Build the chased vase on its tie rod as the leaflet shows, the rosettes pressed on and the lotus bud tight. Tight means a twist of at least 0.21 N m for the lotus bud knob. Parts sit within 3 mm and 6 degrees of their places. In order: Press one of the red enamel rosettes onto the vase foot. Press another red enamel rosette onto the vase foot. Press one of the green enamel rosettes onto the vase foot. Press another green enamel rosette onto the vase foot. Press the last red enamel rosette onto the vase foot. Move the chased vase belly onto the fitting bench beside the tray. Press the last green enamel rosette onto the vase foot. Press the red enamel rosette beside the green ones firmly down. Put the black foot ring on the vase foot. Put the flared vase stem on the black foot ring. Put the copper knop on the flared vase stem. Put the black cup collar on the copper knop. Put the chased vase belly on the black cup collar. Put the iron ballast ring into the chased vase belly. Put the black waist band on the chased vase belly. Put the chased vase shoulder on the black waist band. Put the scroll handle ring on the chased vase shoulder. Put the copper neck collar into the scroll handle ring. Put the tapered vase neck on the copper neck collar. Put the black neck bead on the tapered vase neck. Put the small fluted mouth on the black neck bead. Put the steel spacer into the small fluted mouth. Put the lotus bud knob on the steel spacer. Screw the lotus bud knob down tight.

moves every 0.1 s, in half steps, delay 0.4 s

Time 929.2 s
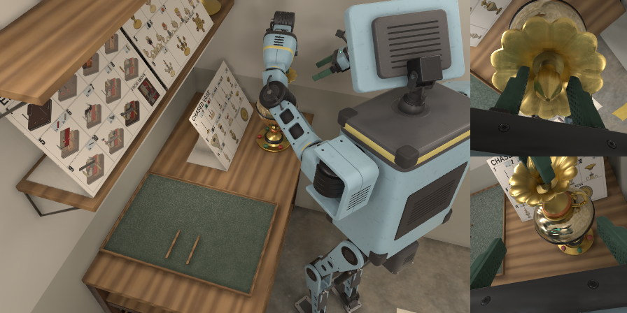C547 R576714562422561512527517595109e672735563 L543722569501600499596499527046e534696499

hold
L500498500500500500495
hold
L500500500500500500495
hold
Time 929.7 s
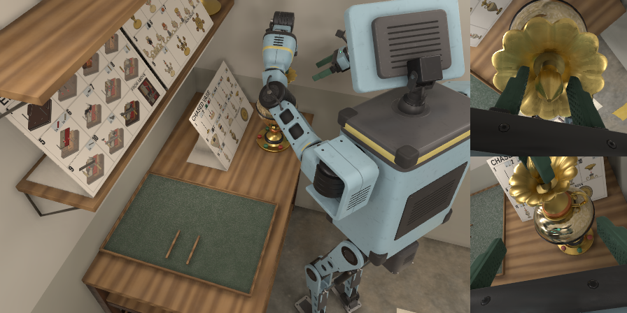C547 R575714562422561512527517595109e672735563 L543722569501600499596499527046e534696499

L500500500500500500495
hold
L500500500500500500495
hold
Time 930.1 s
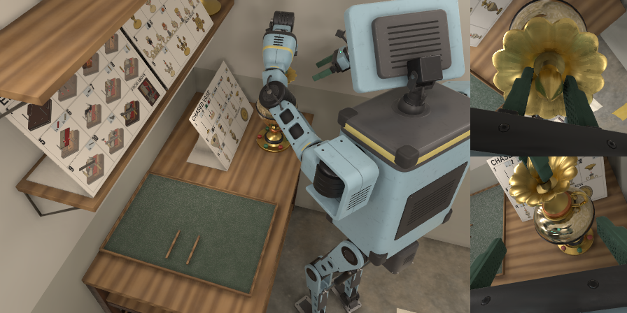C547 R576714562422561512527517595109e672736563 L543722569501600499596499527037e534696499

hold
hold
L500500500500500500495
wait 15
L500500500500510500500
L500500500500540500500
L500500500500566500500
L500500500500578500500
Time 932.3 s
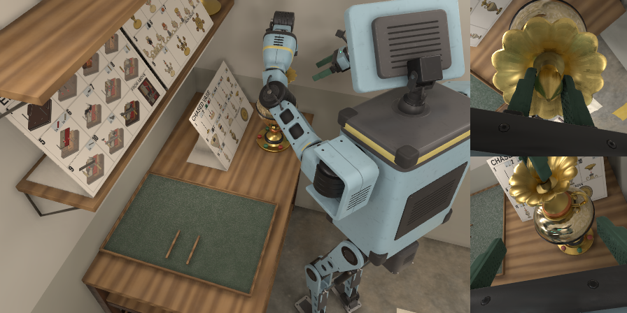C547 R576714562422561512527517595109e672735563 L543722569501600499596499527030e534696499

L500500500500578500500
L500500500500580500500
L500500500500580500500
L500500500500580500500
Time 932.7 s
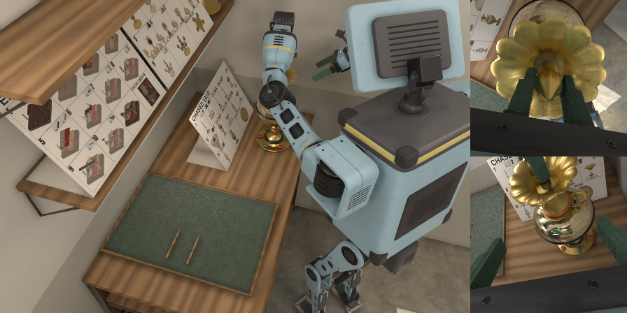C547 R576714562422561512527517595109e672736563 L543722569501600499600499493030e534696499

L500500500500578500500
L500500500500578500500
L500500500500580500500
L500500500500580500500
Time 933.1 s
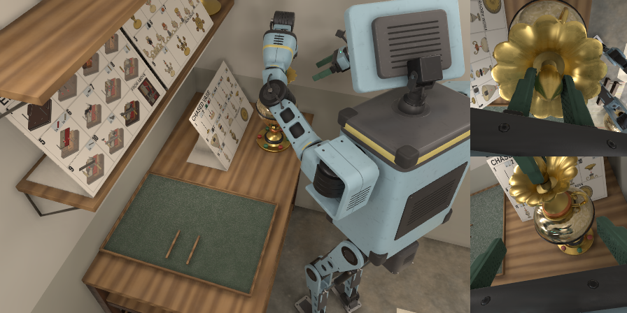C547 R576714562422561512527517595109e672735563 L542722570500600498578499437030e534695499

L500500500500578500500
L500500500500578500500
L500500500500580500500
L500500500500580500500
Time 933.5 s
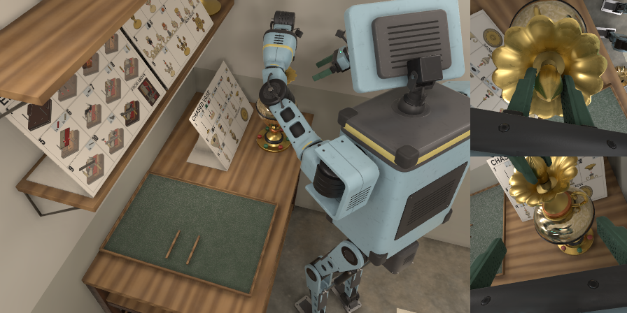C547 R576714562422561512527517595109e672736563 L542722570499600499529499404030e533694499

L500500500502578499500
L500500500502580499500
L500500500500580500500
L500500500500578500500
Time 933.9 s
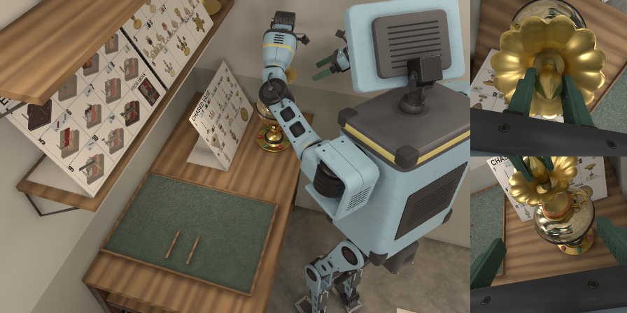C547 R576714562422561512527517595109e672736563 L542722570499600500471499404030e533693498

L500500500500578500500
L500500500500570500500
L500500500500540500500
L500500500500512500500
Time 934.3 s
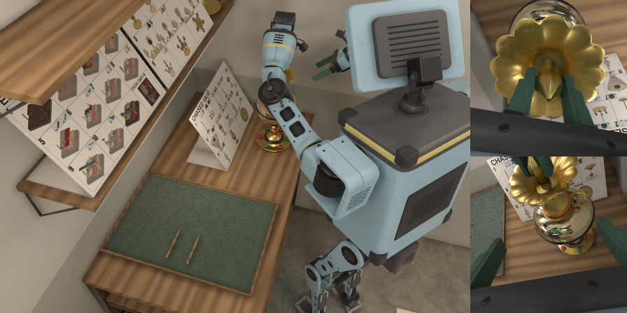C547 R575714562422561512527517595109e672735563 L543722570499600500422499438030e532693498

hold
hold
L500500500500500500516
hold
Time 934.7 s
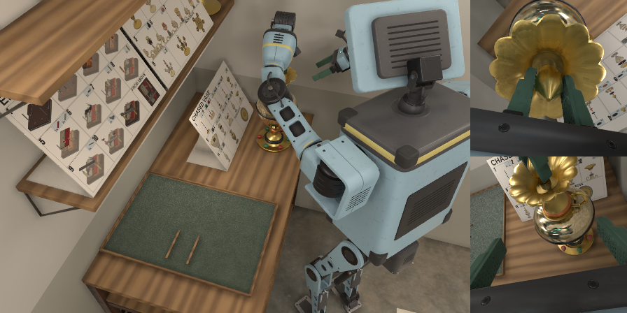C547 R575714562422561512527517595109e672735563 L543722570499600501404499473030e532693498

hold
hold
hold
hold
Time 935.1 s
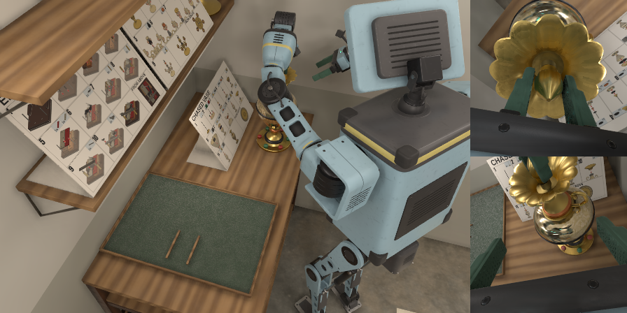C547 R576714562422561512527517595109e672735563 L543722570499600501404499473047e532693498

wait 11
L500500500500492500500
L500500500500470500500
L500500500500448500500
L500500500500440500500
L500500500500438500500
L500500500500438500500
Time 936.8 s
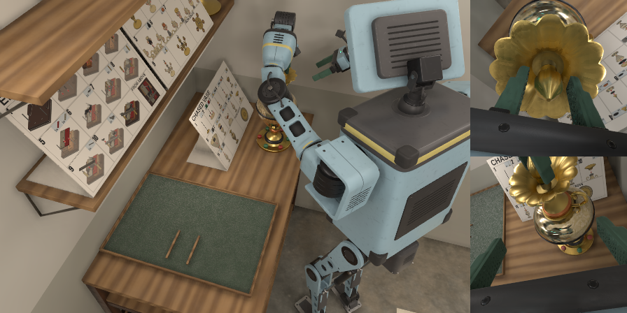C547 R576714562422561512527517595109e672735563 L543722570499600501405499468046e532693498

L500500500500438500500
L500502500500440500500
L500500500500440500500
L500500500500438500500
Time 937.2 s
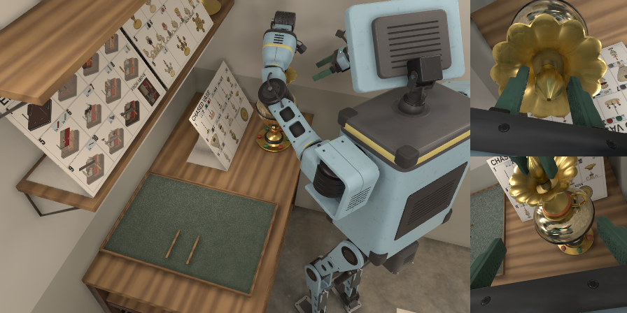C547 R576714562422561512527517595109e672735563 L543722570499600501429500430046e533694498

L500500500500438500500
L500500500500440500500
L500500500500440500500
L500500500500440500500
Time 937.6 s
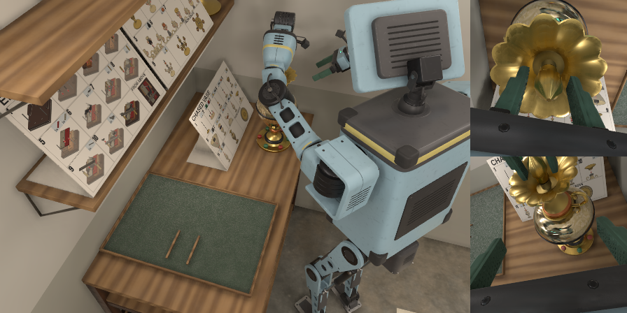C547 R575714562422561512527517595109e672735563 L542722570499600500468500405046e533695499

L500500500500438500500
L502500499499438498500
L502500499500438500500
L500500500500438500500
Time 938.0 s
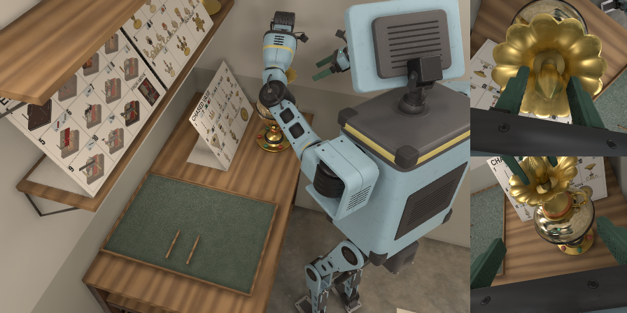C547 R576714562422561512527517595109e672736563 L542722570499600500513500401046e534696499

L500500500500438500500
L500500500500440500500
L500500500500440500500
L500500500499438498500
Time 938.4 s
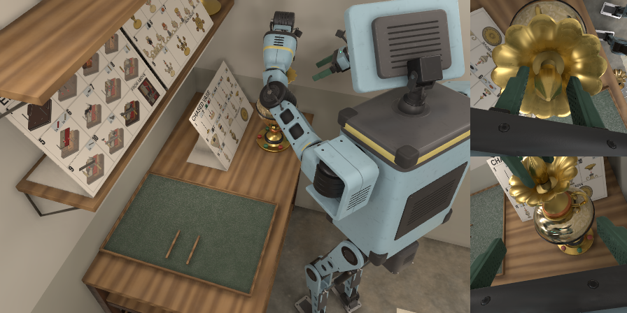C547 R576714562422561512527517595109e672735563 L542722569500600499552499414046e534697499

L500502500499438498500
L500500500500440500500
L498500501500440500500
L497500500500438500500
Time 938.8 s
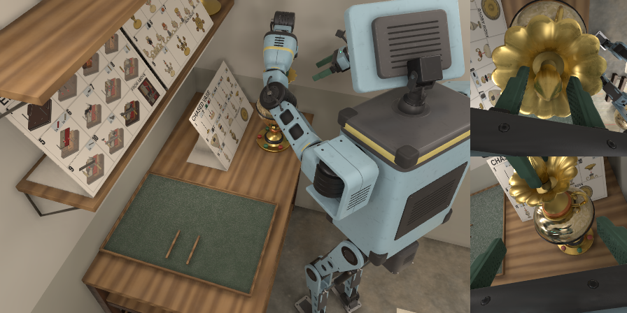C547 R576714562422561512527517595109e672735563 L543722569500600499588499452046e534697499

L500500500500438500500
L500500500500448500500
L500500500500470500500
L500500500
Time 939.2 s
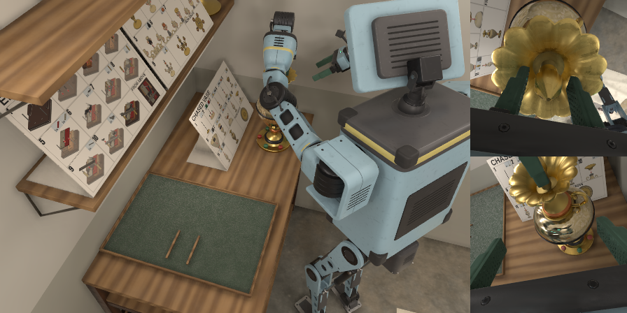C547 R576714562422561512527517595109e672735563 L543722569501600499600499497046e534697499

hold
hold
hold
hold
